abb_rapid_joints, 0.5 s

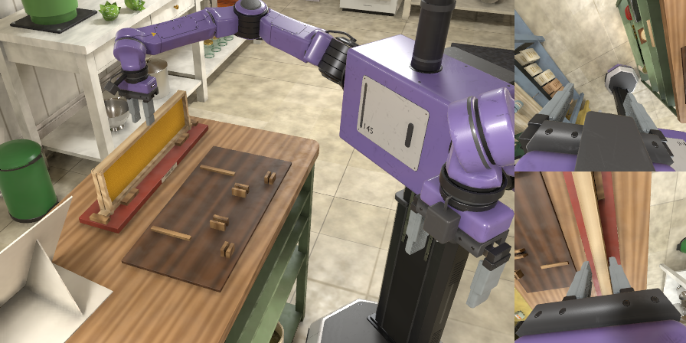R joints 123 70 53 75 69 105 -70, 517 -531 182, 0 1 -100, 62 -79 -1, 34. L joints 157 68 53 95 51 152 141, 423 407 403, 0 0 -100, 0 -100 0, 94. Torso joints 816. Base. Camera 854 673 899, -40 -69 -60, -86 51 -2
T_ROB_R: MoveAbsJ [122.7,69.7,52.7,74.7,69.3,105.2,-70.1], vmax, fine, tool0;
T_ROB_R: g_MoveTo 33.7;
T_ROB_L: MoveAbsJ [156.7,68.0,52.9,94.8,51.4,151.6,141.1], vmax, fine, tool0;
T_ROB_L: g_MoveTo 94.0;
Set_torso [815.5];
Set_base [0.0,0.0,0.0];

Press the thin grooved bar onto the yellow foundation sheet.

T_ROB_R: MoveAbsJ [120.7,70.0,52.8,75.1,70.3,102.5,-68.7], vmax, fine, tool0;
T_ROB_R: g_MoveTo 0.0;
